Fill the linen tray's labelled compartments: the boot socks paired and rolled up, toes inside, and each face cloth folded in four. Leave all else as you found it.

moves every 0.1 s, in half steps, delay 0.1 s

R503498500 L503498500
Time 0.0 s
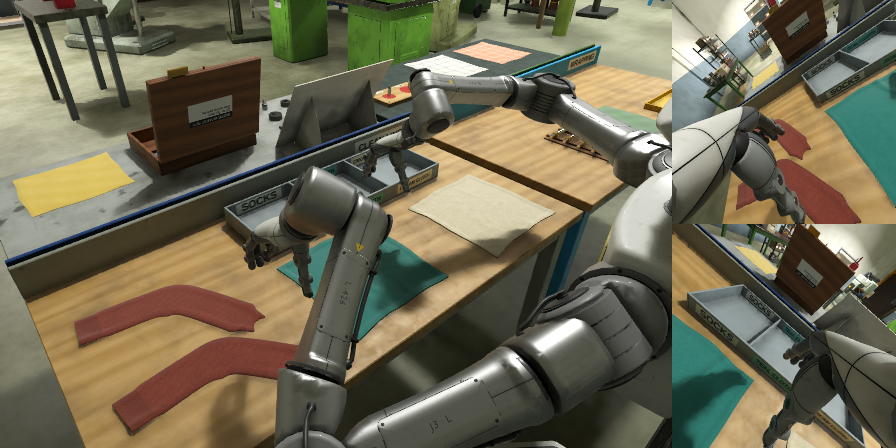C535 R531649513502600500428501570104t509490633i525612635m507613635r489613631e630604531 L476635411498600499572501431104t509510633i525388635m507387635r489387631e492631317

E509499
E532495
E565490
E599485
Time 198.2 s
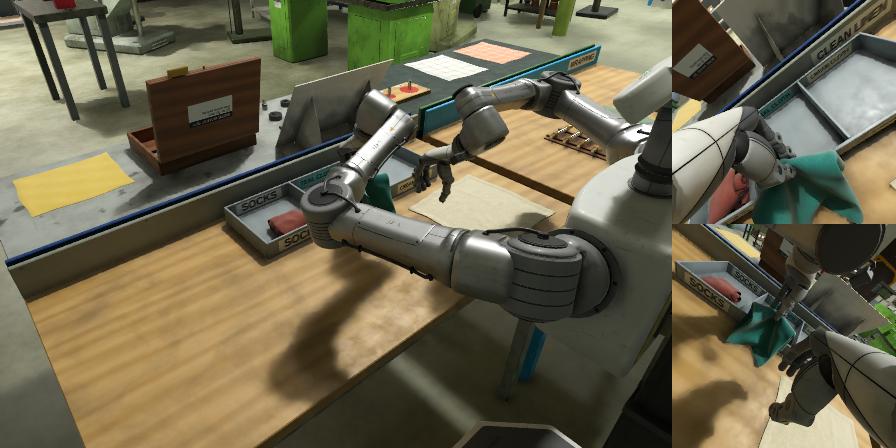C535 R560656509501600501437499578050t513518634i525584635m507584635r489584632e641608547 L515659534511598485561482423003t516465635i524447635m507445636r488448632e498625439

L490504512t504467487
L491504511t504467487i494514493
L493504510t504467487m498510495
L496502504t504467487i493513494
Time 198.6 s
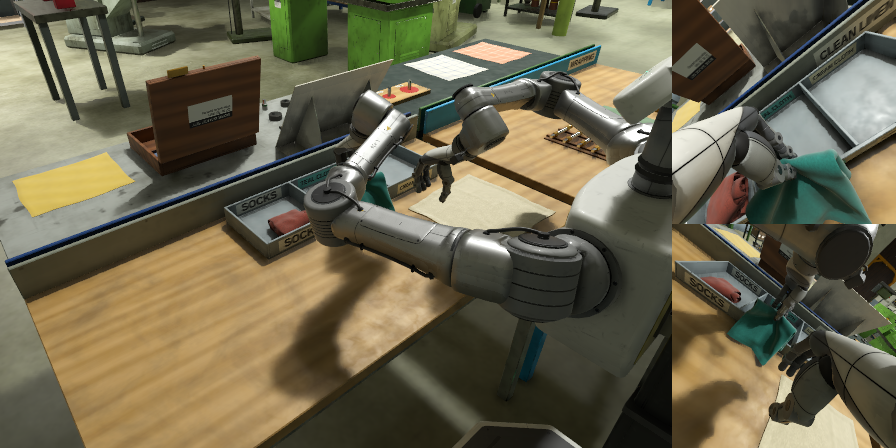C535 R560656509501600501437499578050t513518634i525584635m507584635r489584632e641608547 L513661538510598485562482423002t516466636i528449635m507445636r488448632e499625440

Lt504466487
L500498497t504466487
Lt504466487
Lt504466487
Lt504466487
Lt504466487
L497500500t504466487
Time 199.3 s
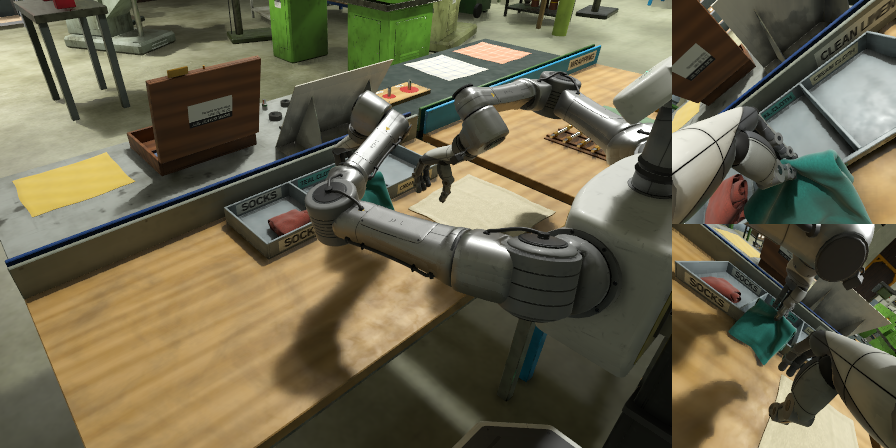C535 R560656509501600501437499578050t513518634i525584635m507584635r489584632e641608547 L512661539510598485562482423002t516466636i528450634m505445636r488448632e499625441

L494506503t504466487
L493508507t504466487
L490510510501500501500t504466487
L488510511t504466487
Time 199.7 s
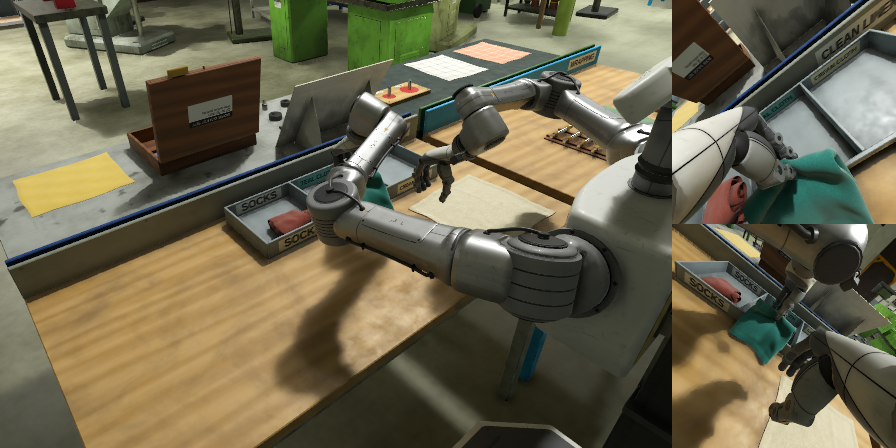C535 R560656509501600501437499578050t513518634i525584635m507584635r489584632e641608547 L511663540510598485562482423002t516466636i528450634m505445636r488448632e500626441

L488510511t504466487
L487510512501500501500t504466487
L485512514t504466487
L485512517503500503500t504466487
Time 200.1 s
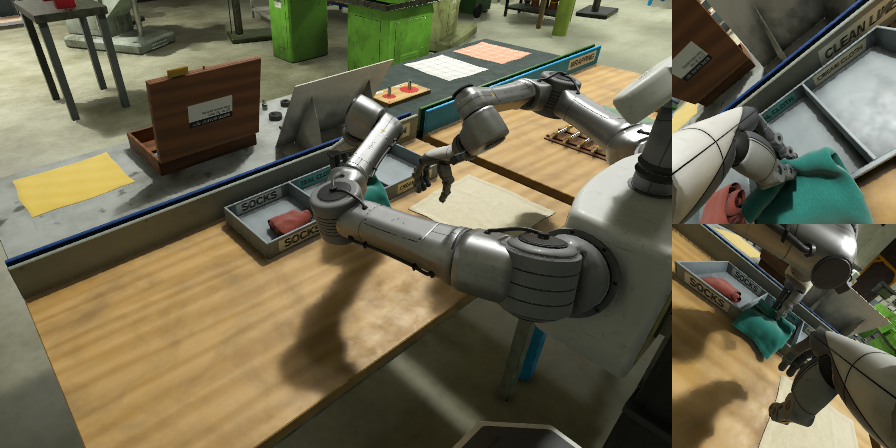C535 R560656508501600501437499578050t513518634i525584635m507584635r489584632e641608547 L508665543510598485562483423002t516466636i528450634m505445636r488448632e502626443

L483512516504500502500t504466487e510498513
L482512519506500503500t504466487
L482510519506500503500t504466487
L484508521506502503500t504467487
